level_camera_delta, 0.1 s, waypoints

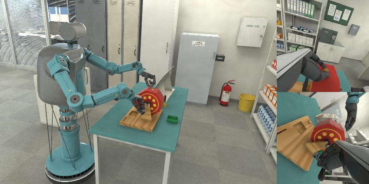R 43 599 1166, 39 91 -14, 51 -9 86, 0, tips 16 40 124, 21 55 125, 5 54 126. L 110 475 1341, 1 57 -82, -100 0 -1, 5, tips 15 -32 124, 16 -61 125, 6 -44 74. Base. Camera 756, 2 37 93, 100 -4 0

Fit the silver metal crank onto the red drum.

R544483516496479495500t501512495i500493497m499497498 L500500500501500500501t500500500i500499500m499500500 B500500500
